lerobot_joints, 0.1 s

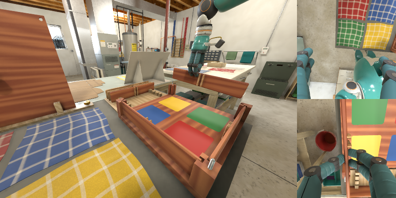R joints 122 106 -126 96 -74 73 96, 380 -539 170, 0 0 -100, 1 100 0, 2, tips 0 -10 144, 12 9 146, -12 9 146. L joints 2 147 40 82 -34 109 -61, 333 286 526, 0 0 -100, 0 -100 0, 126, tips 0 75 145, 12 -74 147, -12 -74 147. Torso joints 471. Base. Head -42 25. Camera 176 -62 255, 68 -61 -42, -67 -74 0
{"right_j1.pos": 122.2, "right_j2.pos": 106.0, "right_j3.pos": -125.7, "right_j4.pos": 96.1, "right_j5.pos": -73.6, "right_j6.pos": 73.4, "right_j7.pos": 96.3, "right_grip.pos": 2, "right_thumb_x.pos": 0.0, "right_thumb_y.pos": -10.3, "right_thumb_z.pos": 144.4, "right_index_x.pos": 11.5, "right_index_y.pos": 8.9, "right_index_z.pos": 146.2, "right_middle_x.pos": -11.5, "right_middle_y.pos": 8.7, "right_middle_z.pos": 145.7, "left_j1.pos": 1.5, "left_j2.pos": 146.7, "left_j3.pos": 39.8, "left_j4.pos": 82.1, "left_j5.pos": -33.8, "left_j6.pos": 109.3, "left_j7.pos": -61.0, "left_grip.pos": 100, "left_thumb_x.pos": 0.0, "left_thumb_y.pos": 75.1, "left_thumb_z.pos": 145.4, "left_index_x.pos": 11.5, "left_index_y.pos": -74.1, "left_index_z.pos": 146.5, "left_middle_x.pos": -11.5, "left_middle_y.pos": -74.1, "left_middle_z.pos": 146.5, "t1.pos": 471.4, "forward.pos": 0.0, "left.pos": 0.0, "turn_left.pos": 0.0, "pan.pos": -41.9, "tilt.pos": 24.9}

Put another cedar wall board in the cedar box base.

{"right_j1.pos": 121.1, "right_j2.pos": 106.9, "right_j3.pos": -126.0, "right_j4.pos": 96.9, "right_j5.pos": -74.2, "right_j6.pos": 72.1, "right_j7.pos": 97.4, "right_grip.pos": 0, "right_thumb_x.pos": 0.0, "right_thumb_y.pos": 11.6, "right_thumb_z.pos": 132.3, "right_index_x.pos": 11.5, "right_index_y.pos": -8.9, "right_index_z.pos": 137.6, "right_middle_x.pos": -11.5, "right_middle_y.pos": -6.8, "right_middle_z.pos": 138.5, "left_j1.pos": 1.6, "left_j2.pos": 146.7, "left_j3.pos": 39.7, "left_j4.pos": 82.1, "left_j5.pos": -33.8, "left_j6.pos": 109.3, "left_j7.pos": -61.0, "left_grip.pos": 100, "left_thumb_x.pos": 0.0, "left_thumb_y.pos": 75.2, "left_thumb_z.pos": 145.4, "left_index_x.pos": 11.5, "left_index_y.pos": -74.1, "left_index_z.pos": 146.5, "left_middle_x.pos": -11.5, "left_middle_y.pos": -74.1, "left_middle_z.pos": 146.5, "t1.pos": 471.4, "forward.pos": 0.0, "left.pos": 0.0, "turn_left.pos": 0.0, "pan.pos": -41.9, "tilt.pos": 24.9}
